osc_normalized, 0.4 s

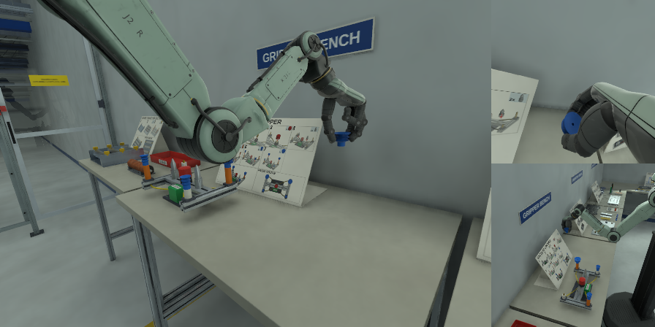R 616 -368 1072, 1 -1 -100, 49 -87 2, 35, tips 20 28 148, 31 83 150, 8 83 150, -13 52 67. Base. Camera -126 -319 1193, 92 31 -26, 30 -95 -7

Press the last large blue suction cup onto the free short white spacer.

[0.032, 0.572, -0.052, 0.003, 0.004, 0.344, 0.64, 0.000, 0.000, 0.000, 0.000, 0.000, 0.000, 0.000, 0.000, 0.000, 0.000, 0.000, 0.000, 0.000, 0.000, 0.000]
